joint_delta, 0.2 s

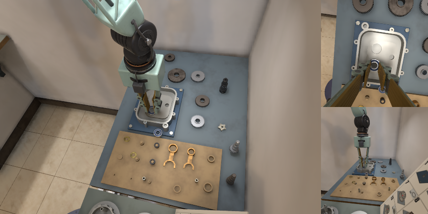R joints 29 41 120 1 20 -30, 606 -316 61, 0 1 -100, 0 -100 -1, 25. Torso joints 154. Camera 213 -510 733, 50 20 -84, 23 -97 -10

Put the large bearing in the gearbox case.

R510482508501510514509
